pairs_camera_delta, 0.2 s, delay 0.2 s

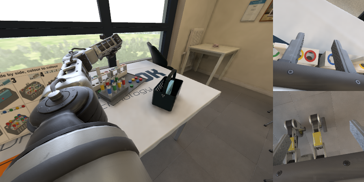R 369 167 9, 0 81 59, 53 50 -69, 110. L -254 -261 715, -62 22 75, 61 -46 64, 52. Base. Head 58 36. Camera 1187, 0 -81 -59

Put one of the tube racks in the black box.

R: position x=+0 y=+0 z=+0 | L: position x=-7 y=+0 z=+9 rotation rx=+0.5 ry=-1.6 rz=-1.2 | head pan=-0.1 tilt=+0.0
